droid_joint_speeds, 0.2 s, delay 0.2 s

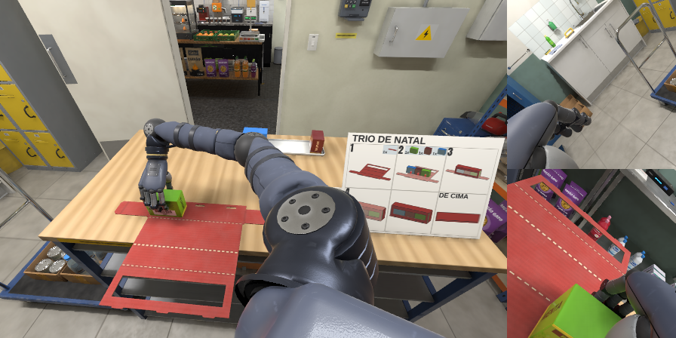R joints 62 52 -59 62 107 -99 -104, 525 -373 958, 0 0 -100, -37 93 0, 43, tips 15 17 124, 21 75 125, 4 74 125, -12 74 122, -27 74 110. L joints 22 57 -11 126 40 -77 36, 528 319 1068, 24 0 -97, -97 0 -24, 96, tips 16 13 123, 21 -106 124, 4 -106 125, -13 -107 122, -28 -104 102. Torso joints 755. Base. Head -66 40. Camera 86 -77 1475, 31 -69 -65, -91 -41 0

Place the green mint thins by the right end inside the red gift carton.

[0.00, 0.00, 0.00, 0.00, 0.00, 0.00, 0.00, 0.54, 0.000, -0.107, 0.020, 0.001, 0.056, 0.008, -0.001, 0.033, 0.005, 0.000, 0.020, 0.002, -0.001, 0.018, 0.000, 0.01, 0.00, 0.00, 0.00, 0.00, -0.01, 0.00, 0.00, 0.000, 0.000, 0.000, 0.000, 0.000, 0.000, 0.000, 0.000, 0.000, 0.000, 0.000, 0.000, 0.000, 0.000, 0.000, 0.000, 0.000, 0.000, 0.00, 0.00, 0.00]
